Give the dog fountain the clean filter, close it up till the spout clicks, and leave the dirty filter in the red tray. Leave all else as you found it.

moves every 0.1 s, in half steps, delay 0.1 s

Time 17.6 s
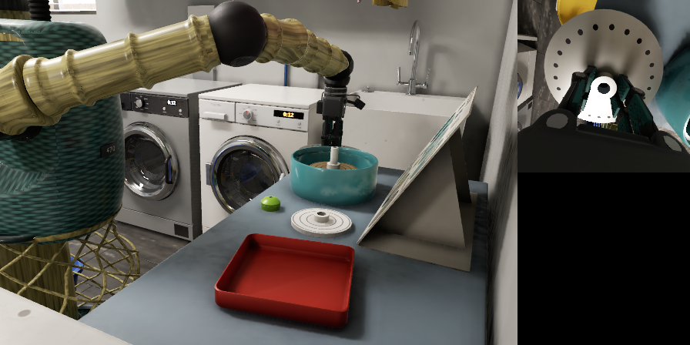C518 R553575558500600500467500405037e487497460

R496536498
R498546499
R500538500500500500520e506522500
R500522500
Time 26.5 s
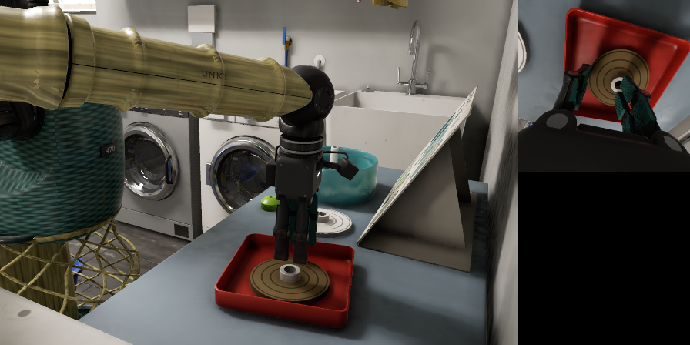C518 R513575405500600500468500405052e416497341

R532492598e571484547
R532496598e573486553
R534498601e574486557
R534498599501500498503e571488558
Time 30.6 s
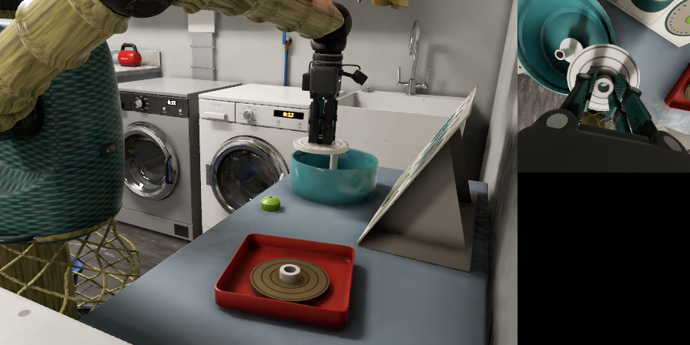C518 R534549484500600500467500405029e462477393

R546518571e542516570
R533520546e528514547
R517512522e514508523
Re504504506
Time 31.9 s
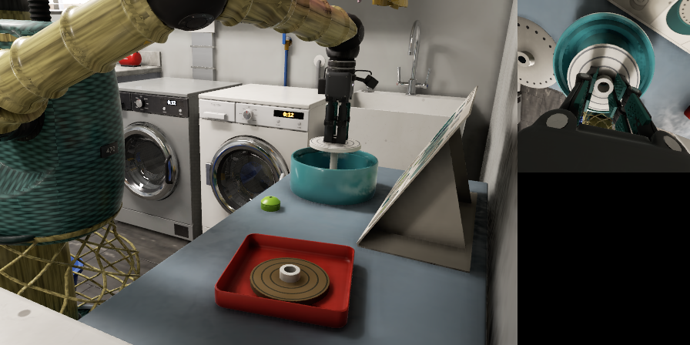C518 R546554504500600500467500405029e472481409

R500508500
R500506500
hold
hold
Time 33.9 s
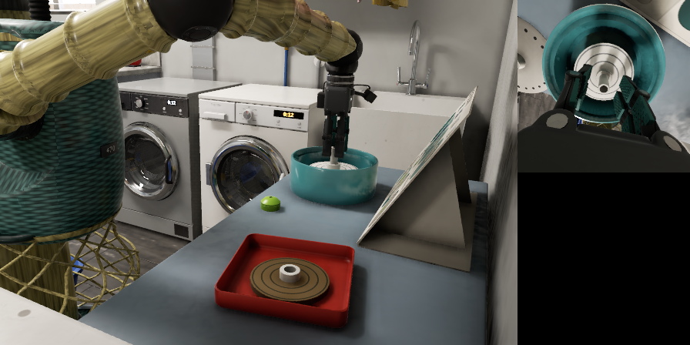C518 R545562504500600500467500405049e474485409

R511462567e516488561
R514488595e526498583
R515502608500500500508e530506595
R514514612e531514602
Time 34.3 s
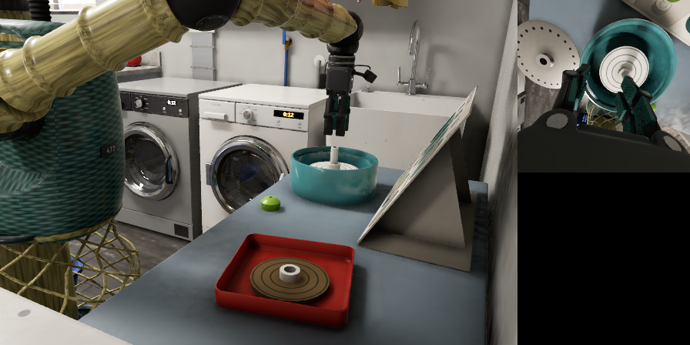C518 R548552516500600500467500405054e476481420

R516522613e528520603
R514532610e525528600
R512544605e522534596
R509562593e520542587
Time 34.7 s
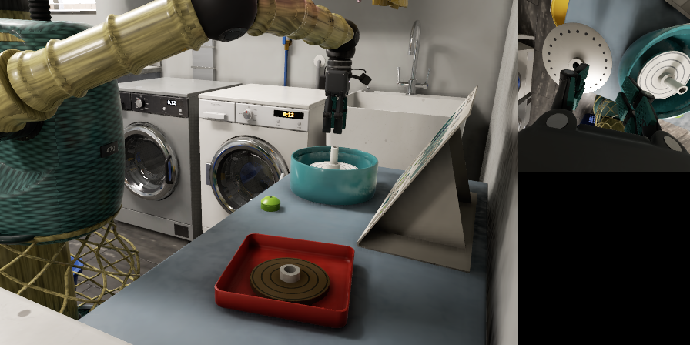C518 R551557543499600500467500405058e482485442

R509574577501500498505e517546572
R505572556e515544552
R502560531e511532526
R500536511501500498497e505518509
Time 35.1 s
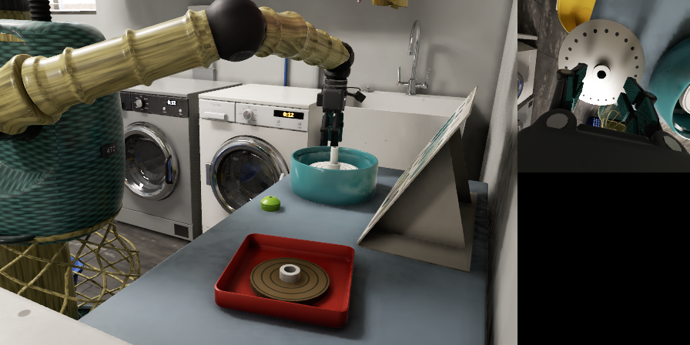C518 R553571558499600500467500405063e486495459

hold
hold
R501498498
hold
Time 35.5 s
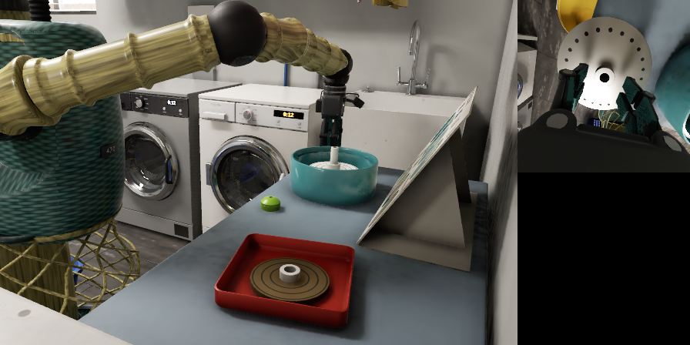C518 R553574558500600500467500405060e487497460

R501500498
hold
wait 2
R500526500
R500548500
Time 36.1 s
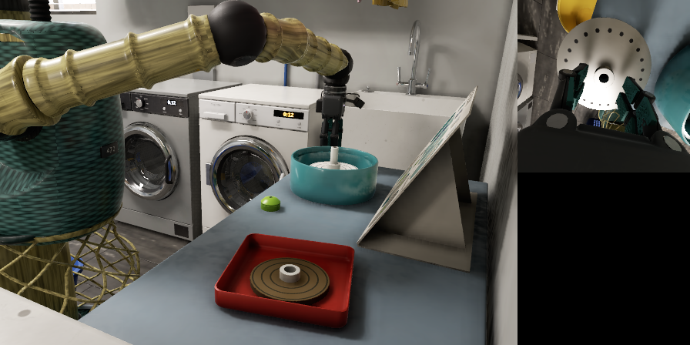C518 R553574558500600500467500405060e487497460

R502550501e508528501
R503536499e507524499
R501518498
hold
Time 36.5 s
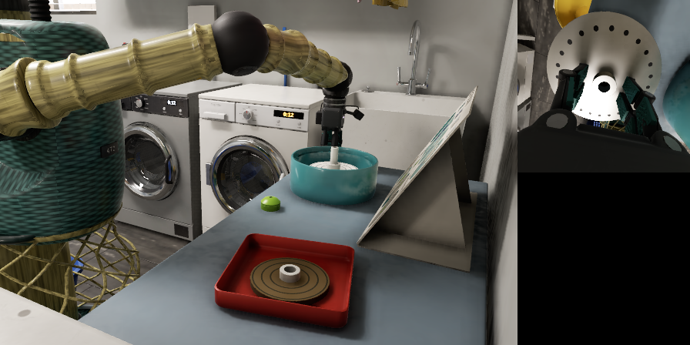C518 R553584558500600500467500405061e488502460

hold
R500498500500500500466
hold
hold
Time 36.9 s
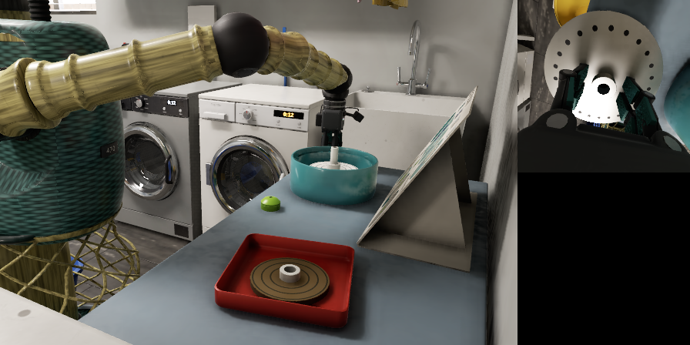C518 R553584558500600500467500405054e488502460

hold
hold
hold
R500486500
R499462502
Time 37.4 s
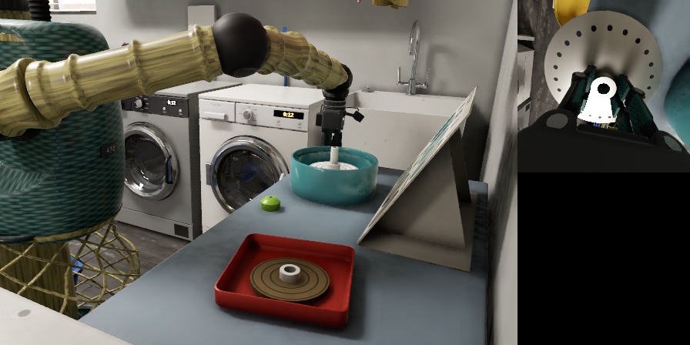C518 R553584558500600500467500405037e488502460

R498432499e490464498
R500406496e487458495
R502392490e486454492
R501388483e483448489
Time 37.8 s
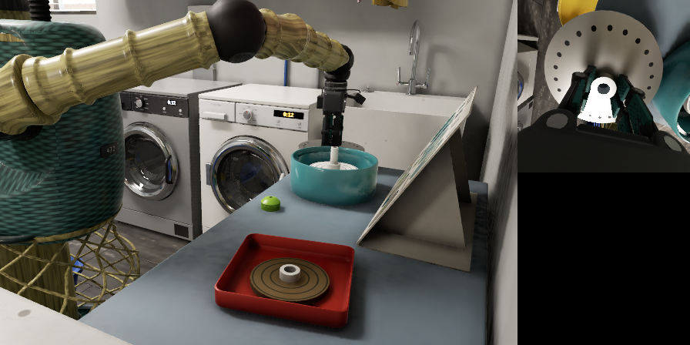C518 R553568557500600500467500405037e486495459

R496390474e482446481
R495394465e479448474
R493408449e479452457
R489430428e480458435
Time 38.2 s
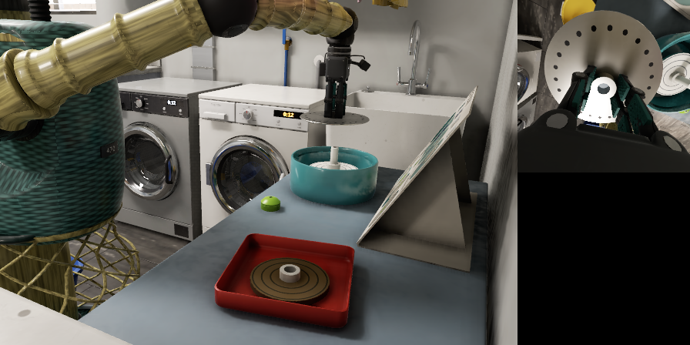C518 R553545551500600500468500405037e482484455

R485456407e481470412
R483486395e483484402
R484516393e482496397
R484536393e482506397
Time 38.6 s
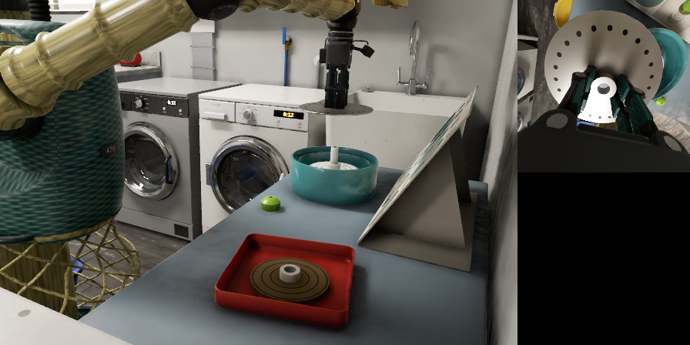C518 R549538531501600500467501405037e478477437

R482548397e483514402
R486554403e484518413
R490554420e486520429
R491548444e491520449
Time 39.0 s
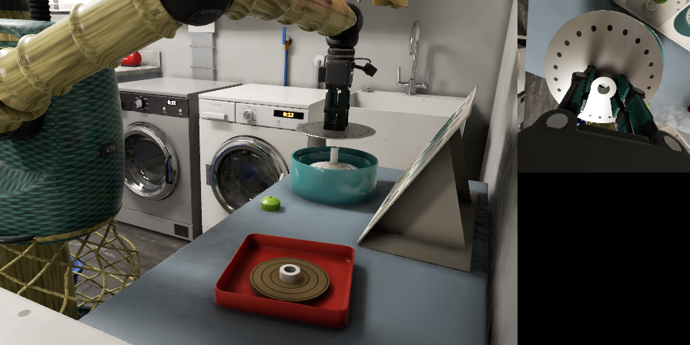C518 R546549510500600500467500405037e474479417

R492534466e495514470
R497514486
hold
hold
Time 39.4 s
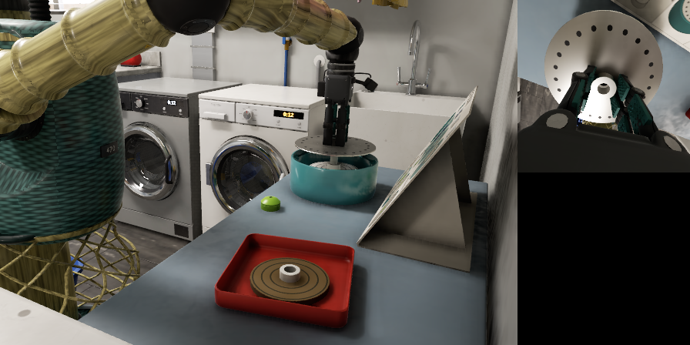C518 R545555504500600500468500405037e473483409

R502502501
R500506500
R500508500
R500508500
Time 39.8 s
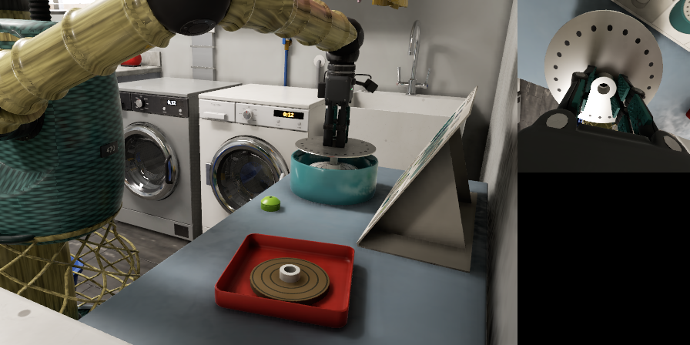C518 R545556504500600500467500405037e473483409

R500508500
R500506500
R500502500
R500500500
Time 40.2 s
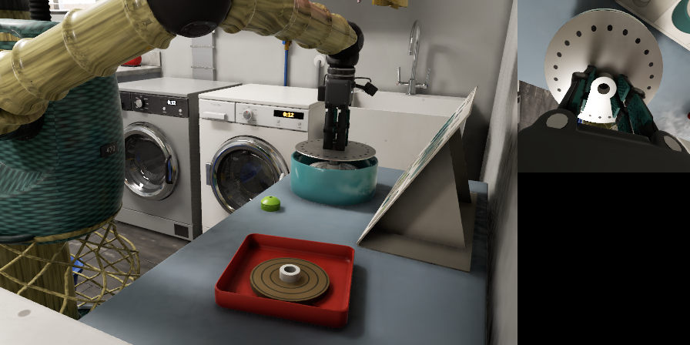C518 R546558504500600500467500405037e473483409

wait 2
R499520502
R497540501e508522497
R500542500e508524497
R503528499500500500520e505516498
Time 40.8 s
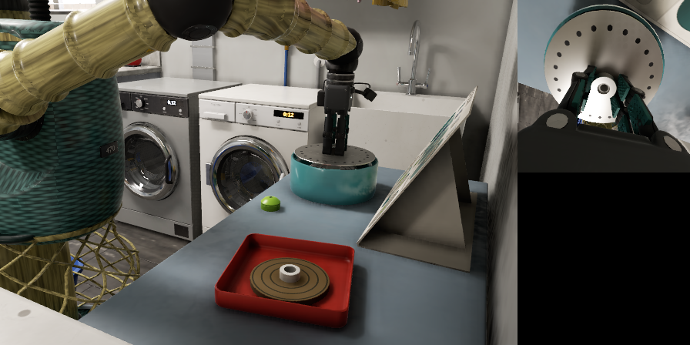C518 R545562504500600500467500405037e474485409

R500512500
hold
hold
R500496500
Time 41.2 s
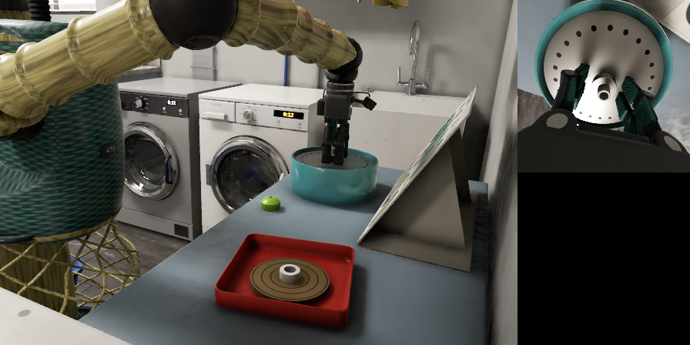C518 R546566504500600500467500405057e475488409

R500484500
R499468502
R499450502e491480501
R494440498500500500505e487476495
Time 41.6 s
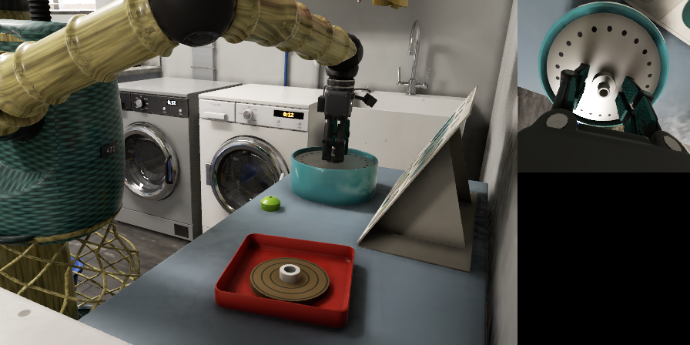C518 R546563504500600500467500405057e474486409

R472446479e475472472
R446460458e462470447
R426476443e451474425
R417490435500500500500e446482417
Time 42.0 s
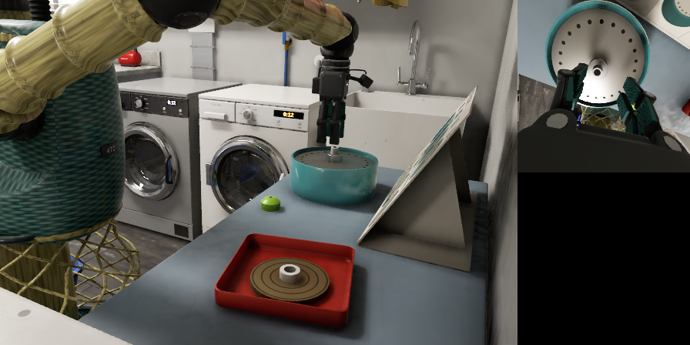C518 R540552499500600500467500405062e469480403

R413504433e442488415
R412516435e443496418
R416530437499500502505e447504424
R421546441e453514430
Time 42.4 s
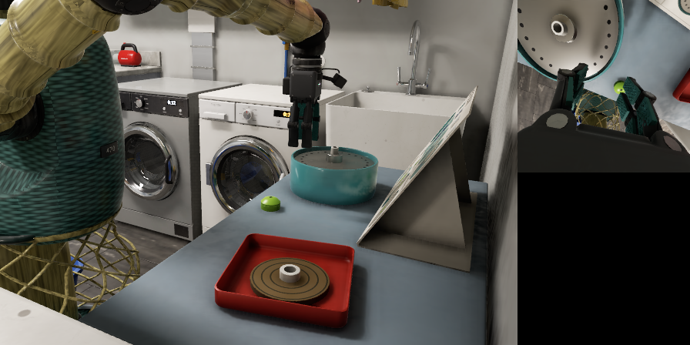C518 R524552487501600500467500405062e457477386

R434568451e468526443
R450584464501500503497e483534458
R471580481e499532478
R486562492e508526492
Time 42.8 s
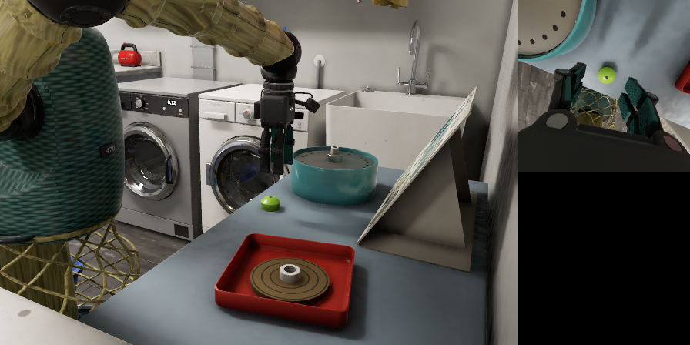C518 R509563476501600500467500405067e449482373

R494534498e507516499
hold
hold
hold
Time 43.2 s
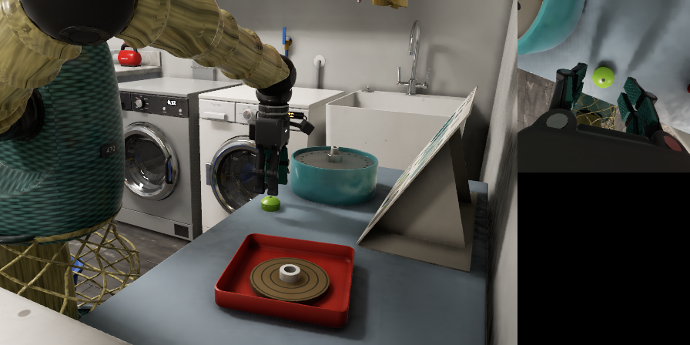C518 R506574474500600500467500405064e450485372

R499528502
R499554502e516526503
R501556503e518528503
R502540501e512520503
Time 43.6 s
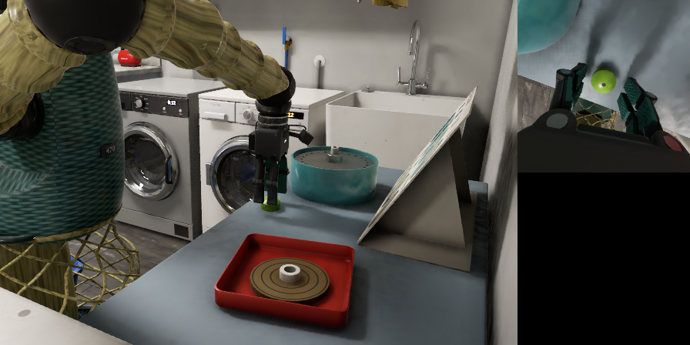C518 R506582474500600500467500405064e452488372

R499520502e506510502
R499506502e502504501
hold
R500498500500500500466
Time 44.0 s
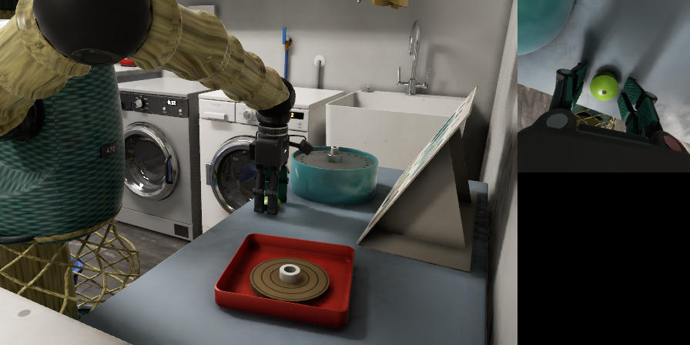C518 R506585474500600500467500405064e454490372

hold
R500500500
hold
hold
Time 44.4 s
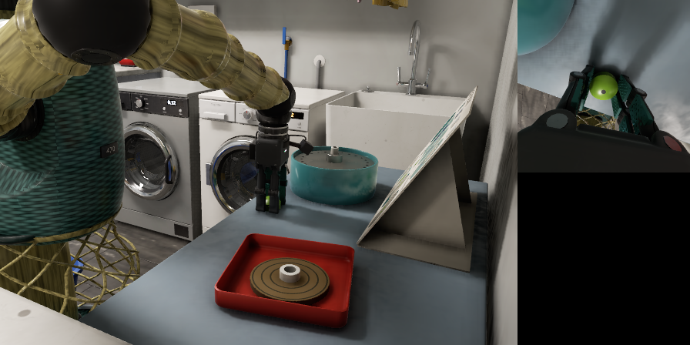C518 R506585474500600500467500405041e453490372

hold
R500496500
R500476500
R501450503e488474502
R509424510e489468506
R521408517e493462517
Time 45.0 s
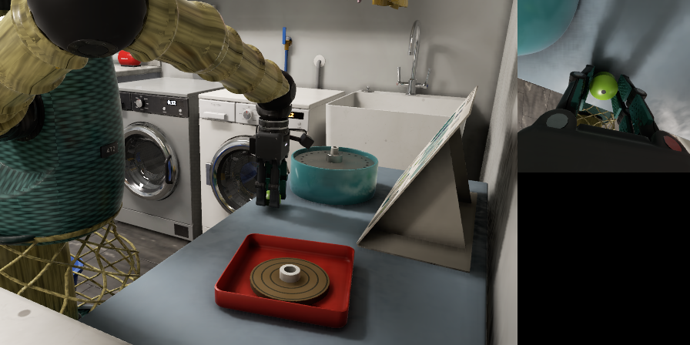C518 R506580474500600500467500405041e452488372

R538408529e508462534
R552420541e522468546
R566436554e535478560
R573452559e545488569
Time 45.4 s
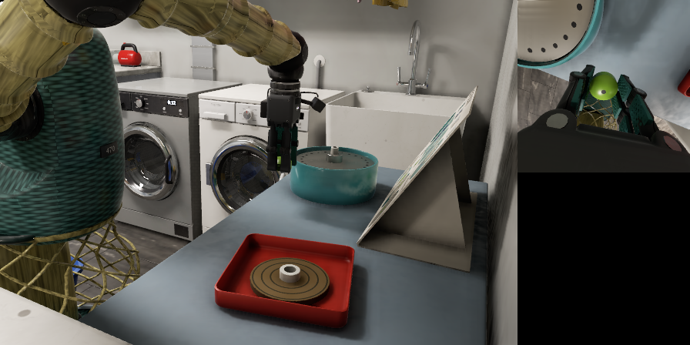C518 R513561480500600500467500405041e453480378

R580468564e551496576
R584482563e552504578
R587496567e554512583
R584504563e550516582
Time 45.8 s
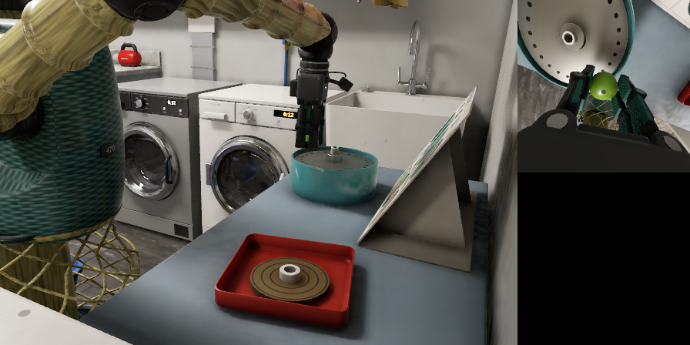C518 R528554491499600500467500405041e464479395

R566512549e538518564
R545516532e526518541
R524512515e514512519
R508506506
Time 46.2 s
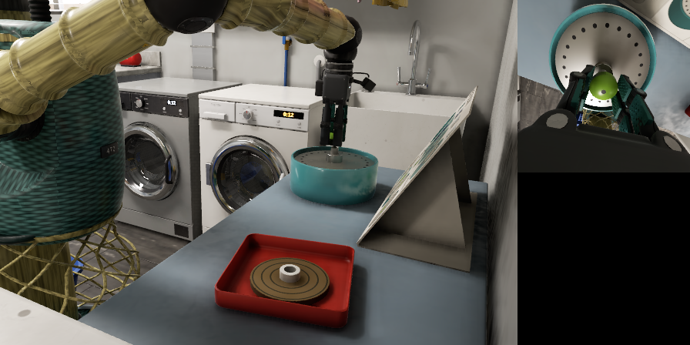C518 R544555503499600500467500405041e473483409

hold
hold
R499500497
hold
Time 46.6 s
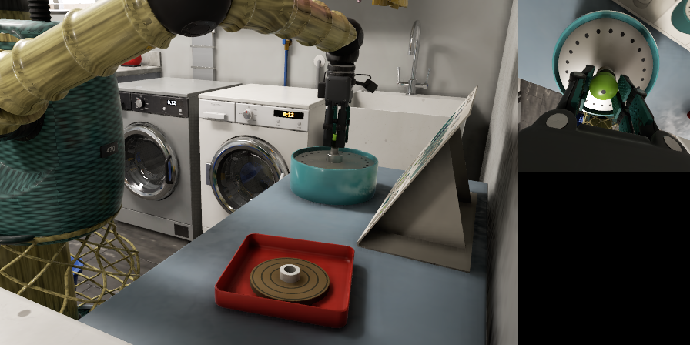C518 R546556505500600500467500405041e473483410

hold
R498498499
hold
hold
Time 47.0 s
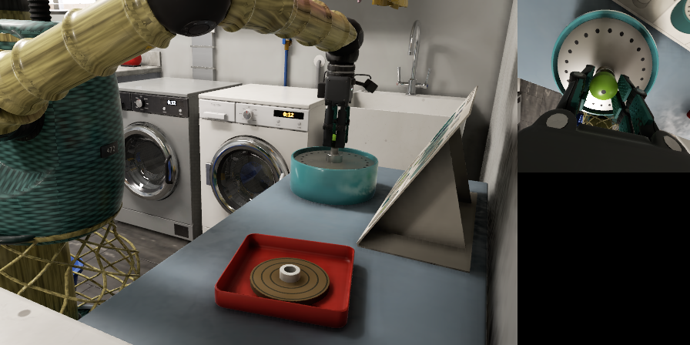C518 R545556504500600500467500405041e473483409

R500500500
hold
R500502500
R501506498
R499510497
R499510497
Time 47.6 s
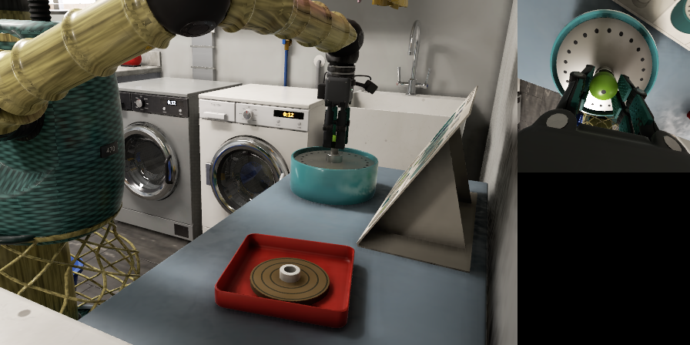C518 R545556504500600500467500405041e473483409

R501508498
R501508498
R500508500
R498510499
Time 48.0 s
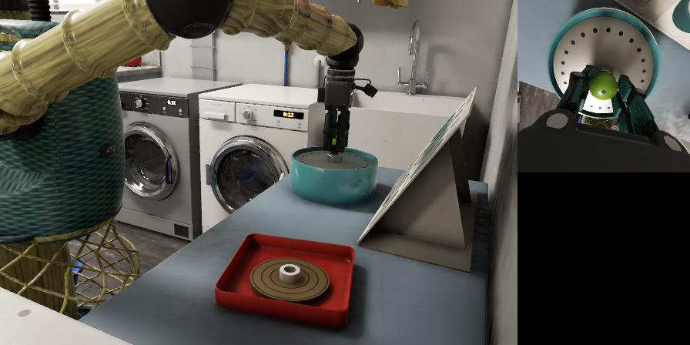C518 R545559503500600500467500405041e473484409

R498512499
R500510500
R501508498
R501510498e503510497
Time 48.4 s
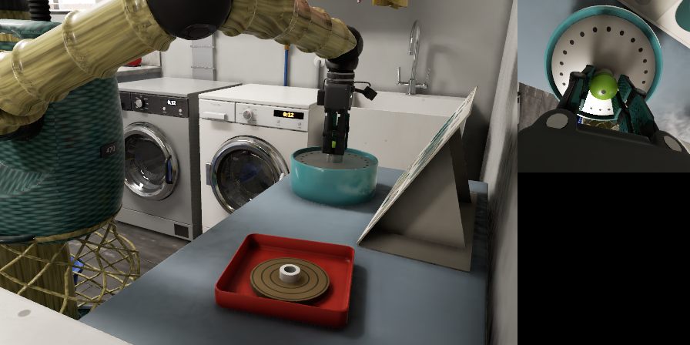C518 R545560504500600500467500405041e473484409

R499508497e502510494
hold
hold
R499504497
R499498497
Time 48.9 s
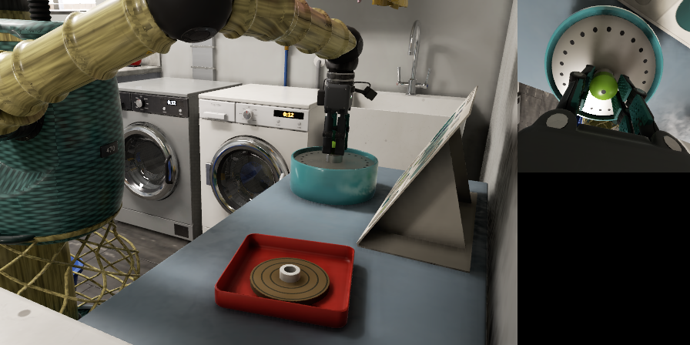C518 R545560504500600501467500405041e474485408

hold
hold
hold
R500500500
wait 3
R498500499500500500525
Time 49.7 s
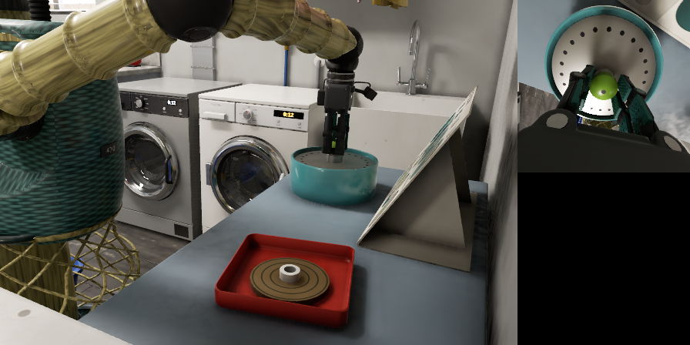C518 R545560504500600501467500405041e474485408

hold
hold
hold
R500488500
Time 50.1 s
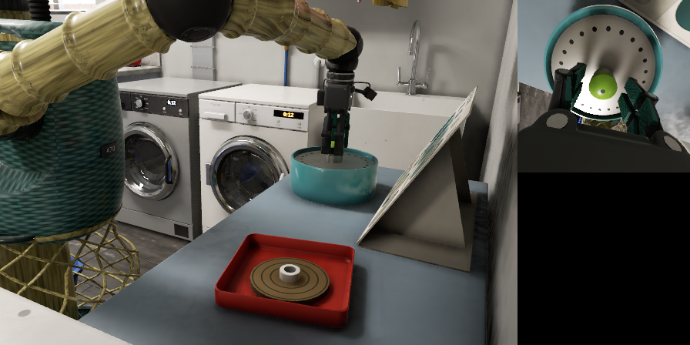C518 R545560503500600501467501405066e473485408

R500460500498500499500
R488440502498500499507e485470500
R459442504e478468486
R433456504500500500516e471466475
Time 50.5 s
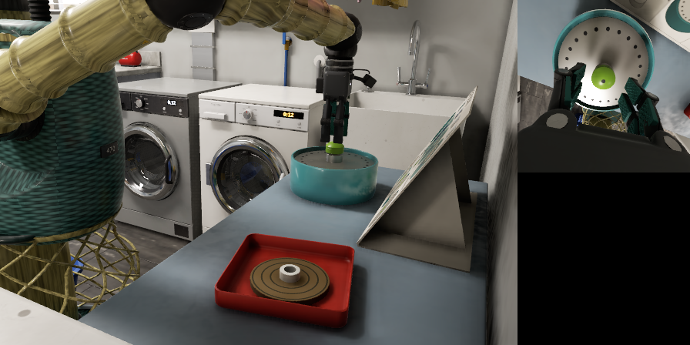C518 R543552504500600500467500405072e472481409

R416466508e469464472
R408474511500500500508e470468474
R403480514e471470477
R410484512e473474478
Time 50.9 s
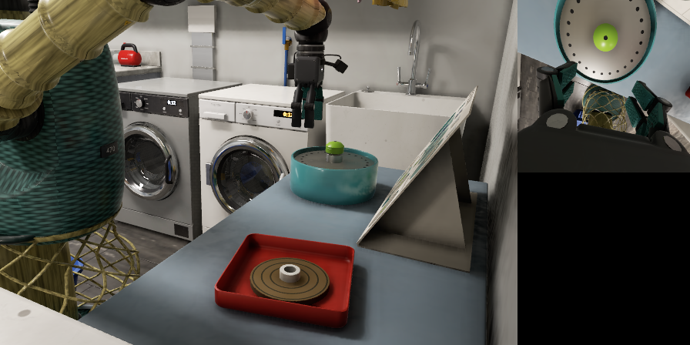C518 R525545506501600500467500405091e465474403

R427488508
R454492507
R479496504
hold
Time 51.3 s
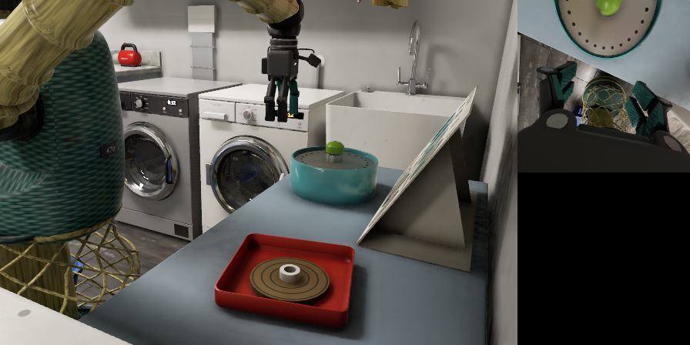C518 R512542507501600500467500405091e460468400

hold
hold
R500500500
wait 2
R501500503
hold
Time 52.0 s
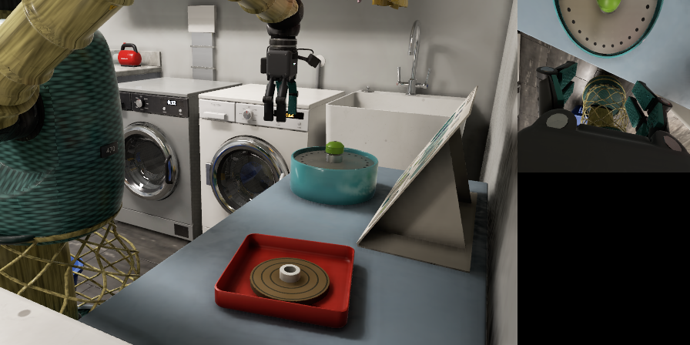C518 R512543507500600500467500405091e460468400

hold
hold
hold
hold
